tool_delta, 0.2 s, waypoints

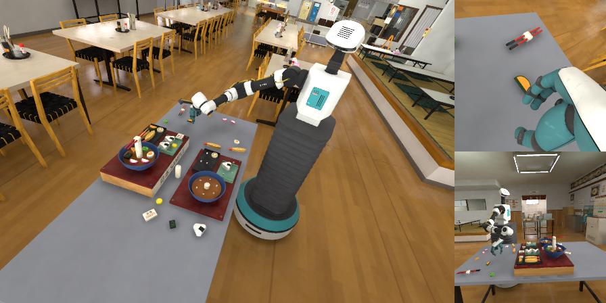R -96 766 1190, 0 100 -3, -20 3 98, 33, tips 15 23 124, 23 71 125, 6 70 125, -10 40 66, -22 39 59. Base. Camera 1602, 11 64 76, 99 -17 0

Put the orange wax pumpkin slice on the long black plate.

R502551508501501524500t500500500i500500500m500500500r500500500l500500500 B500500500
